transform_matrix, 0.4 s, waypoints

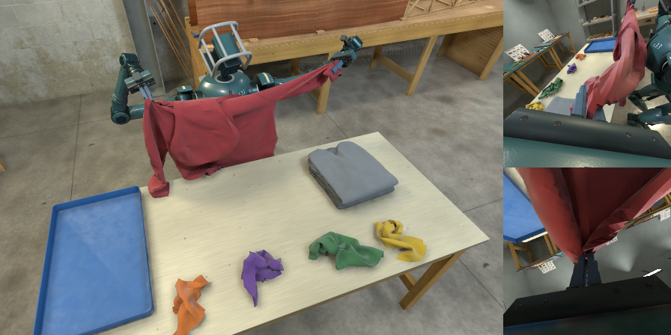R 276 -383 1266, 86 21 -46, -13 97 21, 4. L 268 481 1247, 48 -82 -33, -83 -30 -47, 5. Base. Camera 1432 -355 1938, -67 24 -70, 34 94 0
right matrix: -0.489 -0.126 0.863 0.276 0.127 0.969 0.213 -0.383 -0.863 0.214 -0.457 1.266; gripper: 0.004
left matrix: -0.287 -0.830 0.478 0.268 -0.497 -0.298 -0.815 0.481 0.819 -0.471 -0.327 1.247; gripper: 0.005
base: 0.000 0.000 0.000

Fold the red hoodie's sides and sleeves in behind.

right matrix: -0.612 -0.085 0.786 0.283 0.080 0.982 0.169 -0.383 -0.787 0.166 -0.595 1.175; gripper: 0.000
left matrix: -0.250 -0.855 0.454 0.274 -0.567 -0.251 -0.785 0.480 0.785 -0.454 -0.422 1.155; gripper: 0.000
